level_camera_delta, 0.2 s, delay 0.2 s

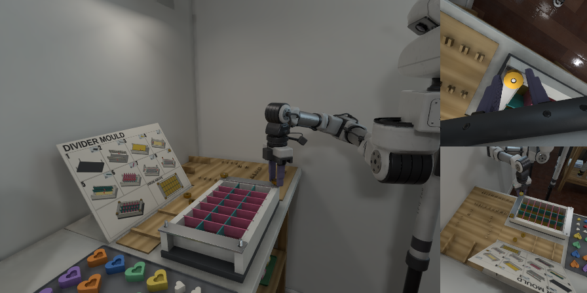R 179 307 755, 0 100 0, 31 0 -95, 38. Base. Camera 397, -1 24 97, 100 3 0

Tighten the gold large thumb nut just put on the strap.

R500500500500501500488
